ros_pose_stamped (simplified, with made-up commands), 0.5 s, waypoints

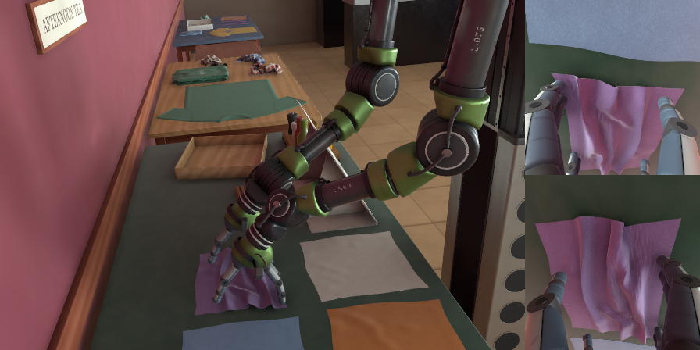R 498 -82 25, 12 0 -99, -99 0 -12, 126, tips 0 -76 145, 12 69 148, -12 74 147. L 490 73 24, 12 0 -99, 99 0 12, 126, tips 0 75 146, 12 -72 147, -12 -73 147. Base. Camera 513 968 743, -7 -90 -42, -99 11 -7
right_pose: {position: {x: 0.4982, y: -0.0816, z: 0.0252}, orientation: {x: -0.707, y: 0.705, z: -0.044, w: 0.042}}
right_gripper: {position: 0.1261}
right_thumb: {thumb_x: 0.0000, thumb_y: -0.0756, thumb_z: 0.1453}
right_index: {index_x: 0.0115, index_y: 0.0690, index_z: 0.1482}
right_middle: {middle_x: -0.0115, middle_y: 0.0741, middle_z: 0.1467}
left_pose: {position: {x: 0.4900, y: 0.0730, z: 0.0244}, orientation: {x: 0.706, y: 0.706, z: 0.042, w: 0.042}}
left_gripper: {position: 0.1261}
left_thumb: {thumb_x: 0.0000, thumb_y: 0.0753, thumb_z: 0.1456}
left_index: {index_x: 0.0115, index_y: -0.0724, index_z: 0.1470}
left_middle: {middle_x: -0.0115, middle_y: -0.0727, middle_z: 0.1472}
base: {forward: 0.0000, left: 0.0000, turn_left: 0.000}

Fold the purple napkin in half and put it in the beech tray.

right_pose: {position: {x: 0.4844, y: -0.0829, z: 0.0230}, orientation: {x: -0.705, y: 0.706, z: -0.046, w: 0.044}}
right_thumb: {thumb_x: 0.0000, thumb_y: -0.0755, thumb_z: 0.1453}
right_index: {index_x: 0.0115, index_y: 0.0789, index_z: 0.1447}
right_middle: {middle_x: -0.0115, middle_y: 0.0748, middle_z: 0.1465}
left_pose: {position: {x: 0.4807, y: 0.0742, z: 0.0224}, orientation: {x: 0.705, y: 0.706, z: 0.044, w: 0.044}}
left_gripper: {position: 0.1257}
left_thumb: {thumb_x: 0.0000, thumb_y: 0.0756, thumb_z: 0.1453}
left_index: {index_x: 0.0115, index_y: -0.0761, index_z: 0.1452}
left_middle: {middle_x: -0.0115, middle_y: -0.0750, middle_z: 0.1456}
base: {forward: -0.0001, left: 0.0000, turn_left: 0.000}
